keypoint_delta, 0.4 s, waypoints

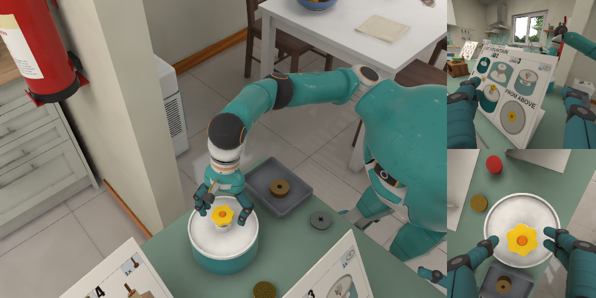R -35 736 476, -8 98 -16, -92 -1 40, 73, tips 0 -46 145, 12 44 147, -12 44 147. L 318 664 218, -97 7 23, 23 -5 97, 126, tips 0 75 145, 12 -74 147, -12 -74 147. Base. Camera 1743, -3 73 68, 100 5 0

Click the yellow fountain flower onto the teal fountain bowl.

R500495500507500497494500503t500497500i500503500m500503500 L500500500 B500500500
